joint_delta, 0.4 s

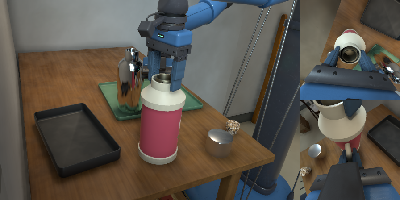R joints -5 9 70 42 -54 -68, 567 -48 120, 41 58 -70, 82 -57 1, 18. L joints -20 37 57 0 -93 -153, 611 18 217, 0 0 -100, 12 -99 0, 62. Torso joints 845. Base. Camera 1001 454 461, -56 -69 -46, -80 60 7

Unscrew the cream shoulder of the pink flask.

R502502498502497499482 L499499502496493578491 B500500500
